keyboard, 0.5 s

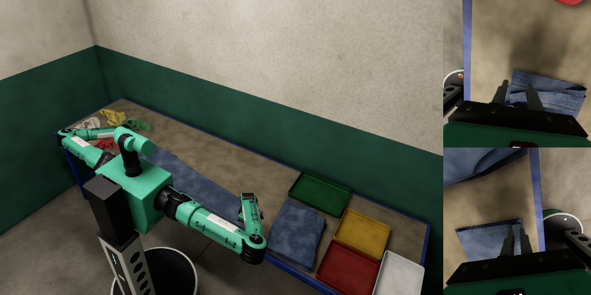R 137 1415 1062, 0 100 0, -57 0 -82, 13. L -646 1420 1680, 0 100 0, 52 0 85, 40. Base. Camera 1470, 0 63 78, 100 0 0

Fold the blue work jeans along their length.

R> d35 r23 w8 z27 L> d30 f13 s19 q6
